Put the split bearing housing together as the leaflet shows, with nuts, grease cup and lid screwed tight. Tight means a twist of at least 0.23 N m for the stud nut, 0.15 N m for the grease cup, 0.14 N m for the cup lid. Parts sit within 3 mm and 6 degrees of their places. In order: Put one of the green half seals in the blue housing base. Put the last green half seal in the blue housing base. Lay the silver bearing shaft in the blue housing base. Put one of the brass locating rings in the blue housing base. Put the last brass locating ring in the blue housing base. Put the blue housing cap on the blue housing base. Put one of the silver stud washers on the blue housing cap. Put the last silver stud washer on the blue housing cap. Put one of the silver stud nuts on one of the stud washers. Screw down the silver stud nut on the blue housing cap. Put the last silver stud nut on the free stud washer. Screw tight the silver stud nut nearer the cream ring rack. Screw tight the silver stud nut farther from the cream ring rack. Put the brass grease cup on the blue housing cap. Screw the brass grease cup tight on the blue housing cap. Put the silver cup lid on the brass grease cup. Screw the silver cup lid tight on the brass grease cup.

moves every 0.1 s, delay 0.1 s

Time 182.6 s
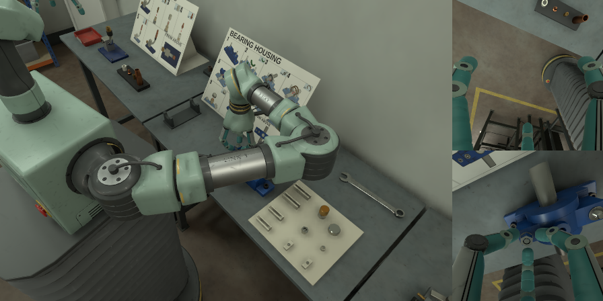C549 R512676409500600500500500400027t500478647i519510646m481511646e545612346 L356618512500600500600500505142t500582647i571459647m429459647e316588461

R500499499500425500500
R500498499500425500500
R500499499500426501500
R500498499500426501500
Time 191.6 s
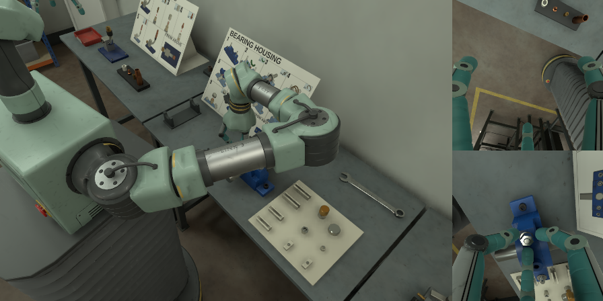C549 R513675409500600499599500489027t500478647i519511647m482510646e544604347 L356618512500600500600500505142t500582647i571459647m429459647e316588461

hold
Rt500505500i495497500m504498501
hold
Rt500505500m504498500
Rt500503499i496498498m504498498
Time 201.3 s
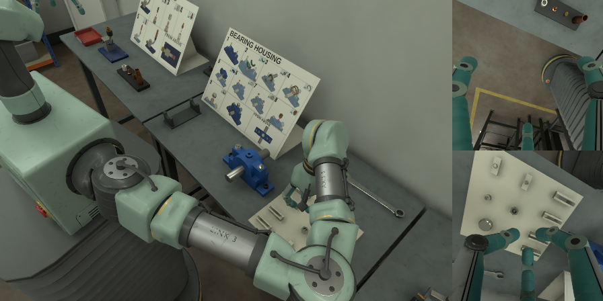C549 R555675352500600500439499579027t500479647i519511647m482511646e536619283 L356618512500600500600500505142t500582647i571459647m429459647e316588461

R510520484
R505512490
hold
hold
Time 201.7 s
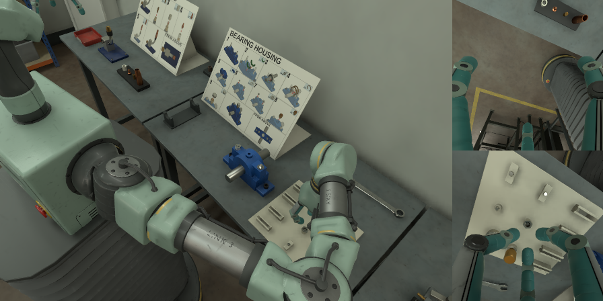C549 R559681347500600500437500578027t500479647i519511647m482511646e535620280 L356618512500600500600500505142t500582647i571459647m429459647e316588461

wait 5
R499498500
hold
hold
hold
R499512501500498500500
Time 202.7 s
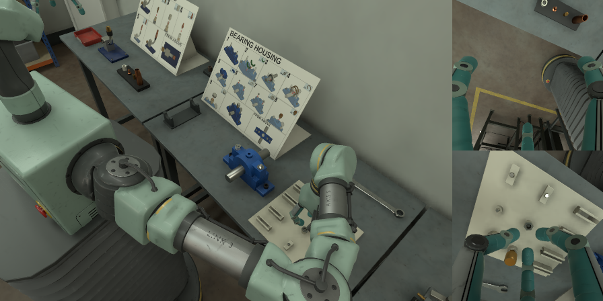C549 R559681347500600500437500578027t500479647i519511647m482511646e535620280 L356618512500600500600500505142t500582647i571459647m429459647e316588461

R499524502500497500500
R498531502
R499530501
R499524501
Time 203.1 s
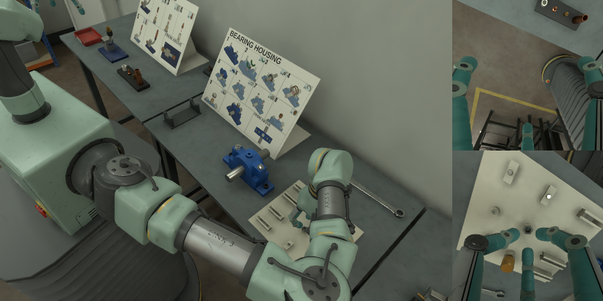C549 R559688348500600500435500576027t500479647i519511647m482511646e535621282 L356618512500600500600500505142t500582647i571459647m429459647e316588461

R500518500
R500510500
R500505499
hold
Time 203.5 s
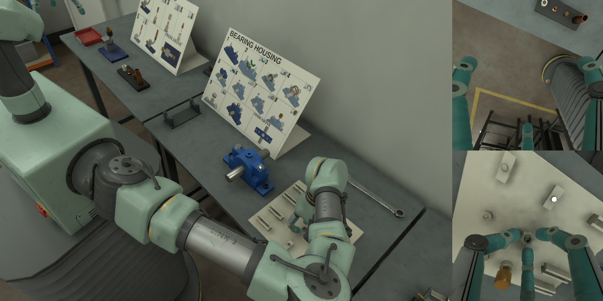C549 R559694348500600500435500576027t500479647i519511647m482511646e536622282 L356618512500600500600500505142t500582647i571459647m429459647e316588461

hold
hold
Rt500504500i496498500m503498500
Rt500505500
Rt500505500i495498500m503498500
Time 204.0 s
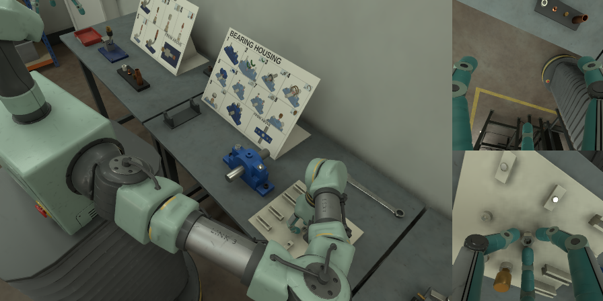C549 R559695348500600500435500576024t500481647i517510647m483510646e536622282 L356618512500600500600500505142t500582647i571459647m429459647e316588461

Rt500501500i499499500
Rt500503499i495497498m504498499
Rt500501500i498499500m502499501
Rt500503499i496498498m502499499
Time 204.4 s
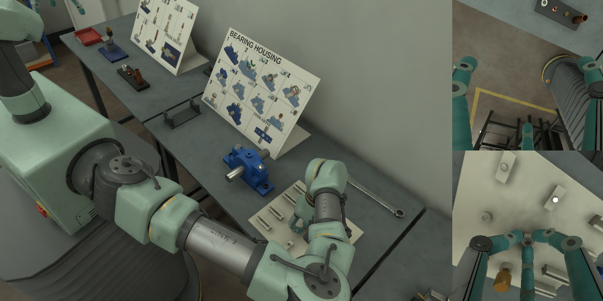C549 R559695348500600500435500576016t500484646i514508646m486508646e536622282 L356618512500600500600500505142t500582647i571459647m429459647e316588461

Rt500503498i496498498m503498498
Rt500503499i497498498m502499498
Rt500503499i496498499m502499499
hold
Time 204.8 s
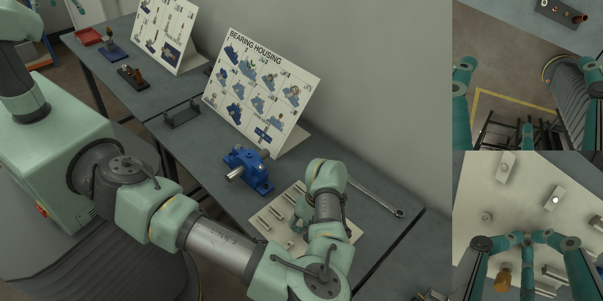C549 R559695348500600500435500576014t500485646i513508646m487508645e536622282 L356618512500600500600500505142t500582647i571459647m429459647e316588461

Rt500504499i496497498
Rm503498499
Ri496497498
hold
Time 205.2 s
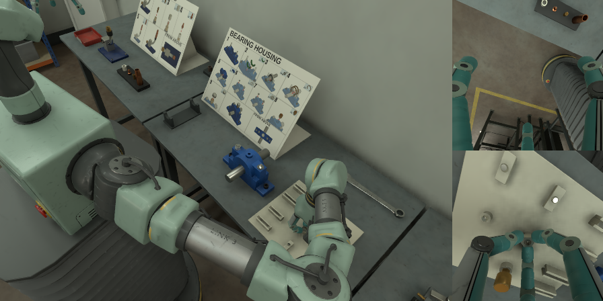C549 R559695348500600500435500576014t500485647i513507646m487508646e536622282 L356618512500600500600500505142t500582647i571459647m429459647e316588461

R500492499m502499499
R499481498
R500464498500499500500
R500447499t500503499i497497499m501499500
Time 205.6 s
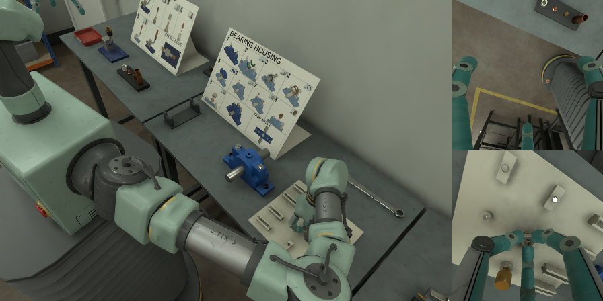C549 R559692348500600500435500576014t500485647i513508646m487508646e535621282 L356618512500600500600500505142t500582647i571459647m429459647e316588461

R499440501500491500500t500502499i497498499
R495442505500477500500i498498499
R492452509500464500500m501500500
R490465513500456500500t500501499i499498499m500500499
